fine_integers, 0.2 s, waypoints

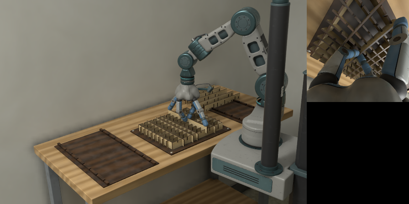R 437 -38 49, 0 4 -100, 17 98 4, 0, tips 0 -7 156, 116 0 144, 0 9 157, -117 0 144. Base. Camera -581 1227 776, 64 -67 -37, -73 -68 -4
43714,-3813,4852,2717,31284,559,0,0,-715,15641,11634,0,14440,0,868,15717,-11693,0,14380,0,0,0

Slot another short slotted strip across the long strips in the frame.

43733,-3808,4316,2719,31276,564,46,0,2093,13530,10946,0,14921,0,-3329,11719,-11063,0,14826,11,-1,-2
